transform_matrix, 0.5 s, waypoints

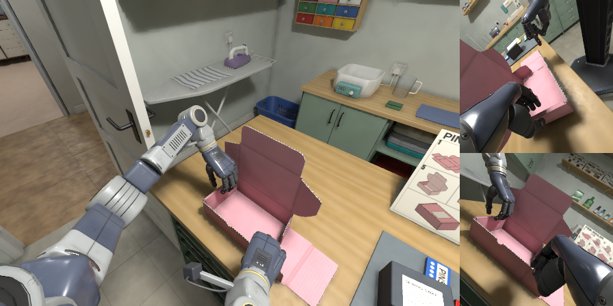R 368 18 963, 39 2 -92, 89 -26 38, 0, tips 21 44 81, 17 48 125, 6 44 74, -10 40 66, -23 39 60. L 562 168 943, 0 2 -100, 42 91 2, 24, tips 15 -27 124, 21 -66 125, 4 -66 125, -12 -67 121, -27 -66 109. Base. Head 14 40. Camera 116 21 1487, 74 18 -65, 24 -97 0
right matrix: 0.229 0.890 0.394 0.368 0.966 -0.258 0.021 0.018 0.120 0.375 -0.919 0.963; gripper: 0.000; thumb: 0.021 0.044 0.081; index: 0.017 0.048 0.125; middle: 0.006 0.044 0.074; ring: -0.010 0.040 0.066; little: -0.023 0.039 0.060
left matrix: -0.907 0.420 0.005 0.562 0.420 0.907 0.020 0.168 0.004 0.020 -1.000 0.943; gripper: 0.024; thumb: 0.015 -0.027 0.124; index: 0.021 -0.066 0.125; middle: 0.004 -0.066 0.125; ring: -0.012 -0.067 0.121; little: -0.027 -0.066 0.109
base: 0.000 0.000 0.000
head: 0.244 0.702

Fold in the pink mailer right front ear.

right matrix: 0.243 0.890 0.386 0.335 0.965 -0.264 0.001 -0.031 0.103 0.372 -0.922 0.948; index: 0.017 0.048 0.124
left matrix: -0.992 0.115 -0.055 0.540 0.116 0.993 -0.021 0.164 0.052 -0.028 -0.998 0.962; gripper: 0.031; thumb: 0.015 -0.024 0.124; index: 0.021 -0.069 0.125; middle: 0.004 -0.070 0.125; ring: -0.012 -0.070 0.122; little: -0.028 -0.072 0.109
